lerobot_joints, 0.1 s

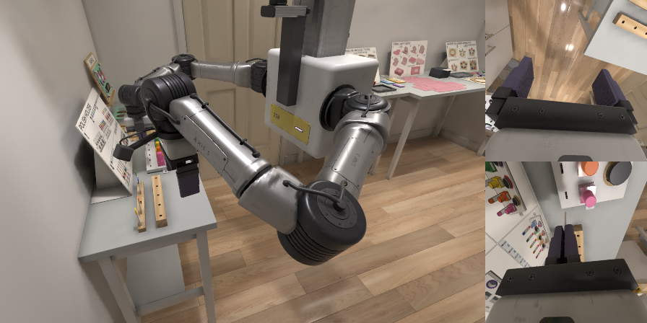R joints 90 59 -96 104 89 -85 -37, 512 -332 147, 0 0 -100, -99 14 0, 2. L joints 82 35 -61 106 90 -115 69, 494 164 285, 0 0 -100, 0 -100 0, 94. Torso joints 372. Base. Camera 589 616 601, -40 -74 -53, -88 47 0
{"right_j1.pos": 90.5, "right_j2.pos": 58.8, "right_j3.pos": -95.5, "right_j4.pos": 103.7, "right_j5.pos": 89.1, "right_j6.pos": -84.8, "right_j7.pos": -36.9, "right_grip.pos": 3, "left_j1.pos": 81.9, "left_j2.pos": 35.4, "left_j3.pos": -61.0, "left_j4.pos": 106.1, "left_j5.pos": 90.2, "left_j6.pos": -115.1, "left_j7.pos": 69.1, "left_grip.pos": 100, "t1.pos": 372.5, "forward.pos": 0.0, "left.pos": 0.0, "turn_left.pos": 0.0}

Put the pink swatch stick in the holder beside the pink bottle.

{"right_j1.pos": 86.9, "right_j2.pos": 60.2, "right_j3.pos": -96.5, "right_j4.pos": 103.2, "right_j5.pos": 86.4, "right_j6.pos": -81.4, "right_j7.pos": -38.4, "right_grip.pos": 0, "left_j1.pos": 81.9, "left_j2.pos": 35.3, "left_j3.pos": -61.0, "left_j4.pos": 106.1, "left_j5.pos": 90.2, "left_j6.pos": -115.1, "left_j7.pos": 69.1, "left_grip.pos": 100, "t1.pos": 372.6, "forward.pos": 0.0, "left.pos": 0.0, "turn_left.pos": 0.0}
